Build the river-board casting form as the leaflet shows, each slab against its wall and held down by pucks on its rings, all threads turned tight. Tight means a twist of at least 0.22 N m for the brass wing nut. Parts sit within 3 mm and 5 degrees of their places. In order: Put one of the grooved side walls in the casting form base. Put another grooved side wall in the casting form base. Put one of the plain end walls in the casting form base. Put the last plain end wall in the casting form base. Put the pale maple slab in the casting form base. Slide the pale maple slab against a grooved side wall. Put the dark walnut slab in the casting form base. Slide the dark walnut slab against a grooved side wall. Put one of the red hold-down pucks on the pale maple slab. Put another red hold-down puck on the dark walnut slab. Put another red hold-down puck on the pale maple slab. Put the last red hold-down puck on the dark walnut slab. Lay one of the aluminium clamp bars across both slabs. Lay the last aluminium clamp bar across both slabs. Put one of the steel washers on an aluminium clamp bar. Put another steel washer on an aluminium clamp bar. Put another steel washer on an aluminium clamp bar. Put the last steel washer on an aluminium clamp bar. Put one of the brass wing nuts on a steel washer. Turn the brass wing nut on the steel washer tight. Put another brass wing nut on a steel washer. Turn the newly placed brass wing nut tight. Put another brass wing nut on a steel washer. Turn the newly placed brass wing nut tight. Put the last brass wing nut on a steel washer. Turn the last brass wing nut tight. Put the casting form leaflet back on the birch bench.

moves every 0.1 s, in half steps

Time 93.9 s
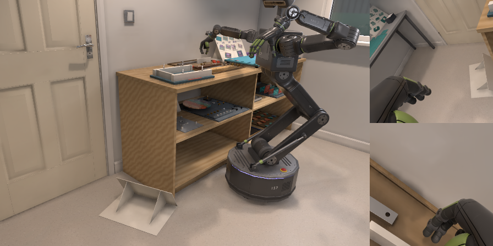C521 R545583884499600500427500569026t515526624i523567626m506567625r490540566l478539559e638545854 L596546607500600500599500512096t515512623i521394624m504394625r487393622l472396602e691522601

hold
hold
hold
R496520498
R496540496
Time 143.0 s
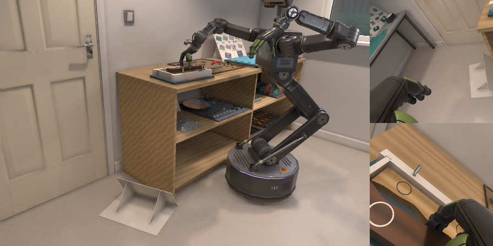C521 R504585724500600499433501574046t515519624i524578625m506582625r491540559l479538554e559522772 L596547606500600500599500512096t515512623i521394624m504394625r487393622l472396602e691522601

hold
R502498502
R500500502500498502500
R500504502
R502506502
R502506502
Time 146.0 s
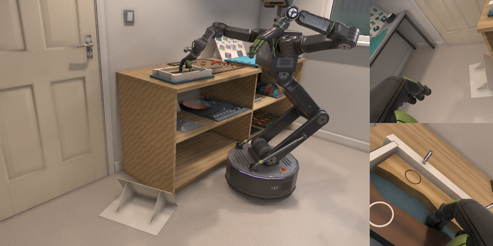C521 R504596724499600499433500574066t515507624i524587626m506589625r490540564l479539558e558528772 L596547606500600500599500512096t515512623i521394624m504394625r487393622l472396602e691522601

R500494502496500496500t499500500r500500502l500500502
R500490502489502489500m500499500
R502488502484504484500
R502488504478502481500e500498522
R500488504476500479500t501500500e500500522
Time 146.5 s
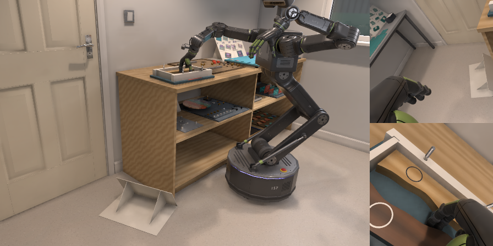C521 R504594724510599487435516574065t514507624i524587626m506587625r490540566l479539560e558528775 L596547606500600500599500512096t515512623i521394624m504394625r487393622l472396602e691522601

R500486502474500477500e501504524
R502488500472500477500
R502488500474500479500
R504490498476500479500
R504492498480500482500
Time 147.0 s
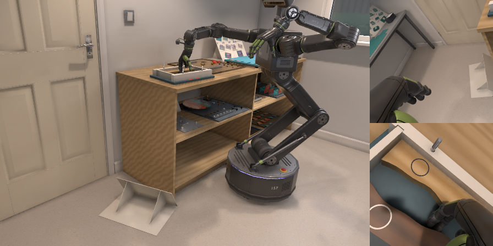C521 R505591723530589465441546566065t515507624i524587626m506587625r490540566l479539560e557531781 L596547606500600500599500512096t515512623i521394624m504394625r487393622l472396602e691522601

R506494499483500486500
R506494497487500491500
R507496495493500493500
R509496495m500499500
R509498495
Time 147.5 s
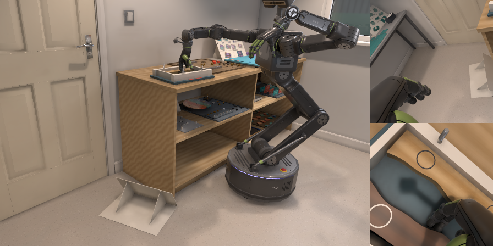C521 R507590721537582456446557561065t515507624i524587626m507587625r490540566l479539560e557533781 L596547606500600500599500512096t515512623i521394624m504394625r487393622l472396602e691522601

R506498497
R504498498
hold
Rm499498500
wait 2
R497492508t500512500i500489500m501500500
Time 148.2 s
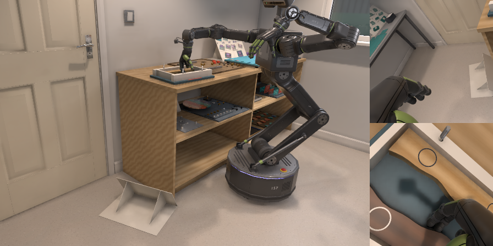C521 R507590720537582456446557561065t515507624i524587626m506587625r490540566l479539560e557533781 L596547606500600500599500512096t515512623i521394624m504394625r487393622l472396602e691522601

R493484513
R495460511t500512500i500489500m500501500
R499436506t500504500i500500499m500494500l500500499
R503424512502500500500t501516497i499494499m499485498r500500498l500500498
R505430527504498502500t500501500i500498500m500490500r500500501l501500500e509458513
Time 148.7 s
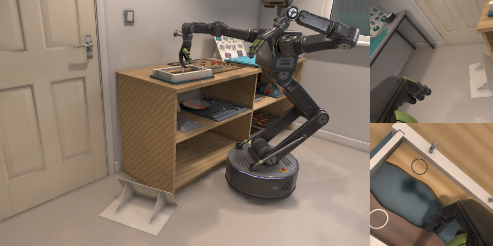C521 R506578723537582457446557562042t516521624i523576625m506581625r490540565l478539559e558528782 L596547606500600500599500512096t515512623i521394624m504394625r487393622l472396602e691522601

R508456557510496503500t500507499i500494500m500497500r500501500
R513482586513494505500t501518495i499488498m500492498r500501498l500501498
R513496598515494506500t499496501i500501500m500498500r500500501l500500501
R513498600517494506500l500500501
R514502596519494508500t499485503r500500502l500500501e523486563
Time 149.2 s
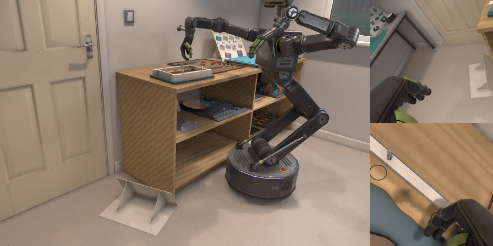C521 R509573745534589469440546565029t515527624i523571625m506573625r490540566l479539560e562522798 L596547606500600500599500512096t515512623i521394624m504394625r487393622l472396602e691522601

R514504596521494508500e526484559
R514506596521494508500
R514510596521494508500
R514514596521494508500
R512514596521494508500
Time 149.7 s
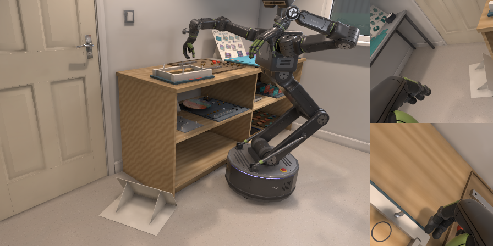C521 R512575771527596490433527569038t515521624i523573625m506574625r490541566l478540559e570521814 L596547606500600500599500512096t515512623i521394624m504394625r487393622l472396602e691522601

R512516596521496508500
R512520596519496508500e537504550
R514520596517496508500
R514520594517496508500
R513520588515496508500
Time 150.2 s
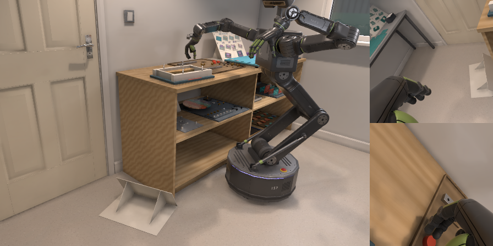C521 R515580796520598506429510570038t515521624i523573625m506574625r490541566l478540559e580524829 L596547606500600500599500513096t515512623i521394624m504394625r487393622l472396602e691522601

R511520582513498505500
R509520563510498503500
R505522543508498503500e518510518
R502520522e509504509
R499518508e502502502
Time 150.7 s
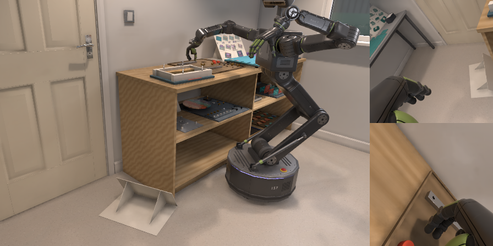C521 R517587814516597517427500568038t515521624i523573625m506574625r490541566l478540559e587527836 L596546607500600500599500512096t515512623i521394624m504394625r487393622l472396602e691522601

hold
R500502500
hold
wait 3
R498500500
hold
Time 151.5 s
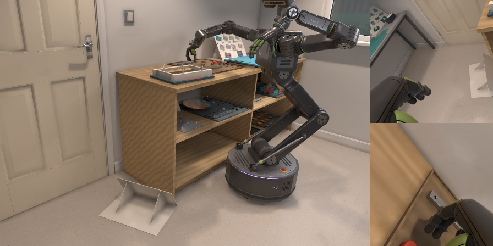C521 R517588814516597517427500569038t515521624i523573625m506574625r490541566l478540559e587527836 L596546606500600500599500512096t515512623i521394624m504394625r487393622l472396602e691522601

R500500500
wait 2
R500516500
R500532500
R500534502
R500526502
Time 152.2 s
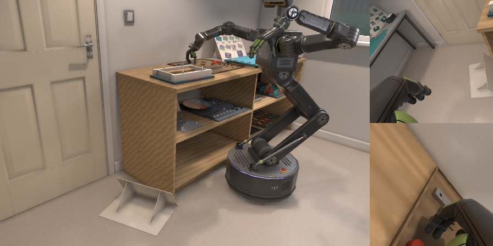C521 R517594814516597517427500569038t515521624i523573625m506574625r490541566l478540559e586529836 L596546606500600500599500512096t515512623i521394624m504394625r487393622l472396602e691522601

R500522500
R500520500
R500518500
R500514500
R500508500
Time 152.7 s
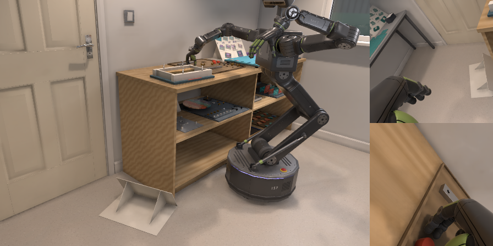C521 R517599814516597517427500569038t515521624i523573625m506574625r490541566l478540559e585531835 L596546606500600500599500512096t515512623i521394624m504394625r487393622l472396602e691522601

hold
hold
hold
Rt500506500i500496500m500496500
hold
Rt500506500i500496500m500496500
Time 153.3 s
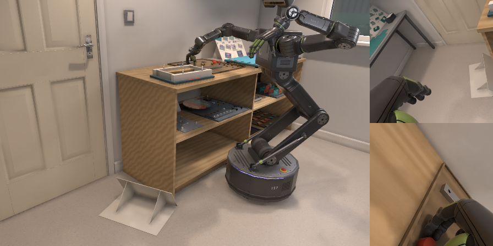C521 R517600814516597517427500569030t515525624i523570625m506570625r490541566l478540559e585532835 L596546606500600500599500512096t515512623i521394624m504394625r487393622l472396602e691522601

Rt500505500i500496500m500496500
Rt500504500i500496500m500496500
Rt500504500i500496500m500496500
Rt500499500i500495500m500498500
Rt500503499i500499500
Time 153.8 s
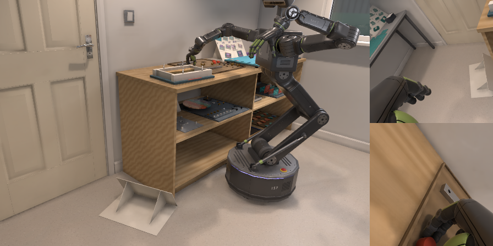C521 R517599814516597517427500569023t515528625i524566626m506567625r490541566l478540559e585532835 L596546606500600500599500512096t515512623i521394624m504394625r487393622l472396602e691522601

Rt501510497i500497499m500496499r500500498l500500499
Rt502517495i499495498m500494498r500500497l501500497
Rt501513496i499495498m500495498
Rt501512497m500494498r500500497
Ri499494498r500500497l501500498
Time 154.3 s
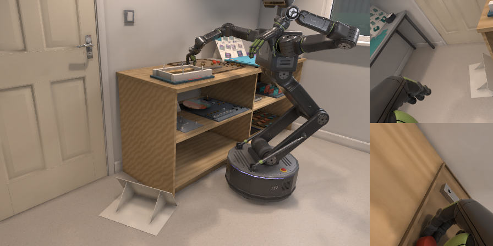C521 R517600814516597517427500569021t515530624i523566625m506567625r490540563l479540556e585532835 L596546606500600500599500512096t515512623i521394624m504394625r487393622l472396602e691522601

Rl500500498
Rr500500497l500500498
Rl501498499
Rt501512497
hold
Rl501500500
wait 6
R500488500
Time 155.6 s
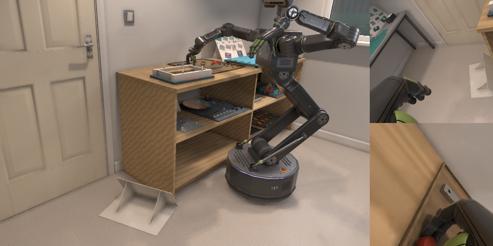C521 R517600814516597517427500569021t515530624i523566625m506566625r491540559l480538554e585532835 L596546606500600500599500512096t515512623i521394624m504394625r487393622l472396602e691522601

R500474500
R498458498502498500500
R495448491502494500500e506478501
R485456472500482500500e495478491
R477472453500470500500e487486487
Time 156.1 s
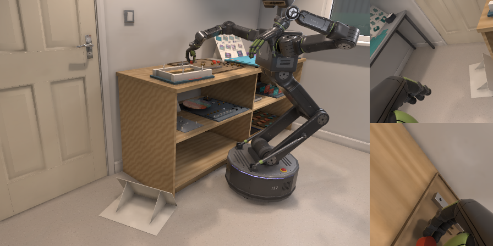C521 R516590812515597518425499566021t515530624i523566625m506566625r491540559l480538554e586528835 L596546606500600500599500512096t515512623i521394624m504394625r487393622l472396602e691522601

R468480442500464500500e482488482
R467482438500464500500e478488478
R465482432500464500500e475490473
R463482430500462500500e475490471
R462482427498462500500e473492469
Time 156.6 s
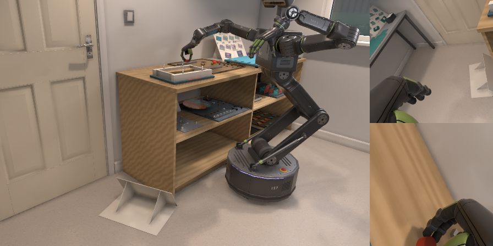C521 R507585795508597523407499537021t515530624i523566625m506566625r491540559l480538554e579525828 L596547606500600500599500512096t515512623i521394624m504394625r487393622l472396602e691522601

R462480423498464500500e472490465
R460482421500464500500e470490461
R460486421500462502500e470494459
R458486421498462502500e472498459
R461486419498464500500e471502455
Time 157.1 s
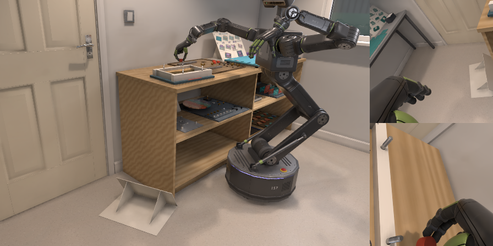C521 R494580771499597524400500498021t515530624i523566625m506566625r491540559l480538554e571523817 L596547606500600500599500512096t515512623i521394624m504394625r487393622l472396602e691522601

R461488419500464500500e471500451
R461490419500462502500e471504449
R460492421498462502500e474504447
R462494423498464500500e476510445
R464496424500464502500
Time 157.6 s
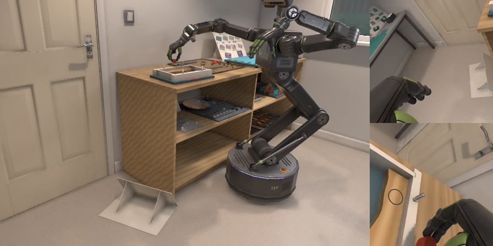C521 R483578749492597522407500464021t515530624i523566625m506566625r491540559l480538554e563524802 L596547606500600500599500513096t515512623i521394624m504394625r487393622l472396602e691522601

R464500426500462502500
R465502430500464500500
R469506436498466500500
R479512453498474502500
R487520472500484502500
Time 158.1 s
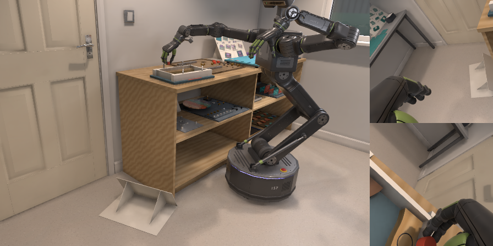C521 R474580730485597518422500437021t515530624i523566625m506566625r491540559l480538554e558531785 L596547606500600500599500513096t515512623i521394624m504394625r487393622l472396602e691522601

R493522487500492502500
R498520498
hold
R502502502
hold
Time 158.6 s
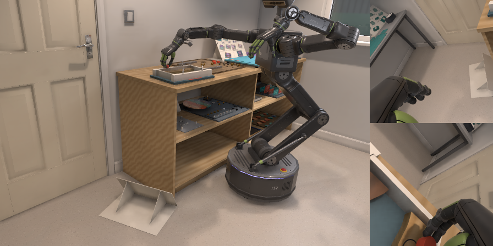C521 R473584728484597518425500434021t515530624i523566625m506566625r491540559l480538554e557534783 L596547606500600500599500512096t515512623i521394624m504394625r487393622l472396602e691522601

hold
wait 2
R502496502
R504496504
hold
hold
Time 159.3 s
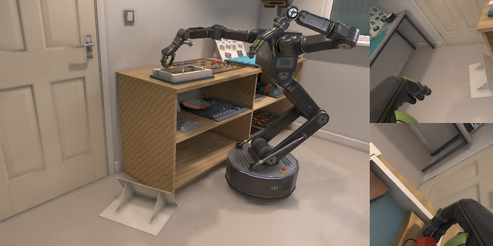C521 R473584728484597518425500434021t515530624i523566625m506566625r491540559l480538554e557534784 L596547606500600500599500512096t515512623i521394624m504394625r487393622l472396602e691522601

hold
R502508502500500502500
R504518500502500504500
R504522500e500504502
R502520502e500500498
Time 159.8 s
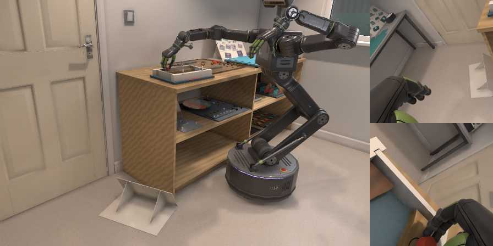C521 R473588728482597519425499434021t515530624i523566625m506566625r491540559l480538554e557535784 L596547606500600500599500512096t515512623i521394624m504394625r487393622l472396602e691522601

R502516502e500506500
R502512502e500508500
R502506502
hold
hold
hold
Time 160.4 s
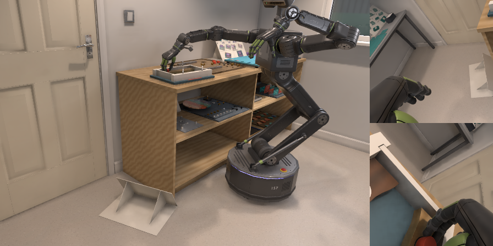C521 R474591728482597519425499434021t515530624i523566625m506566625r491540559l480538554e557536784 L596547606500600500599500512096t515512623i521394624m504394625r487393622l472396602e691522601

Rt500506499i500497499m500497499l499500500
Rt500501500i500499500m500499500l500500501
Rt500498500i500502500m500502500l501500500
Rt500496500i500505500m500505500l501500500
Rt500493500i500507500m500506500r500500502l500500501
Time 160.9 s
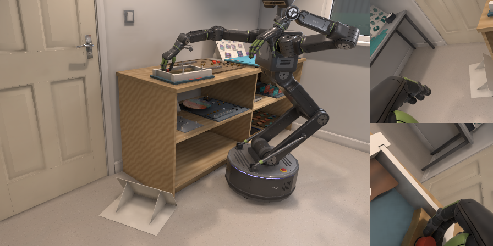C521 R474591728482597519425499434027t515527624i524569625m506570625r490540559l480538554e557536784 L596547606500600500599500512096t515512623i521394624m504394625r487393622l472396602e691522601

Rt500493500l500500502
Rt500496500i500502501m500502500r500499503l500501504
Rr500500502
Ri500499500r500500502l500501503
Rr500500502
hold
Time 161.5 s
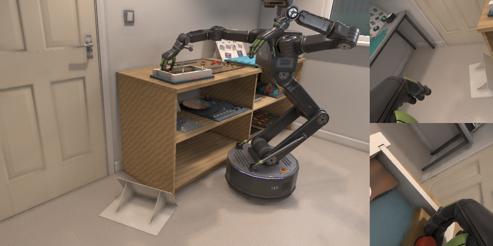C521 R474591728482597519425499434036t515522624i524572625m506573625r491540564l479539559e557536784 L596547606500600500599500512096t515512623i521394624m504394625r487393622l472396602e691522601

Rr500500502
hold
R502484502t500499500i500501500m500501500
R502460502r499500501
R505438509
R512428519
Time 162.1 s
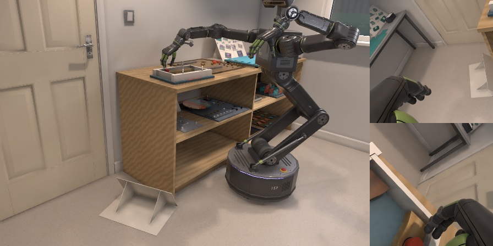C521 R474581729482597519425499434037t515521624i524573625m506574625r490540566l479539559e558532785 L596547606500600500599500512096t515512623i521394624m504394625r487393622l472396602e691522601

R526440541498502498500
R543466567496504498500e523472583
R553488586496504498500e531482600
R558496593496504496500e539490601
R558498593496506496500e546496596
